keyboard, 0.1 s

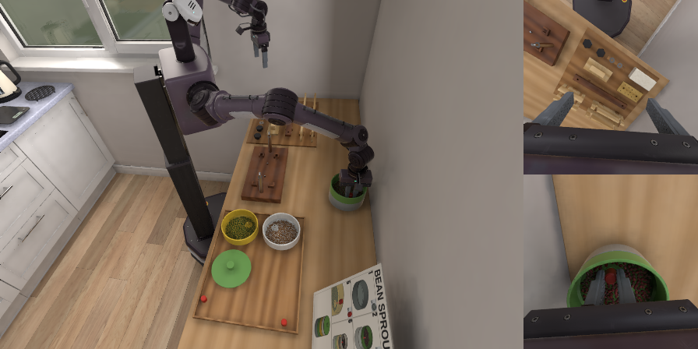R 294 887 698, 0 100 0, -100 0 10, 17. L -43 583 1263, 0 100 0, -33 0 95, 110. Base. Camera 956, -5 73 68, 100 7 0

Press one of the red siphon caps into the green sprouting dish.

R> a1 r3 x17
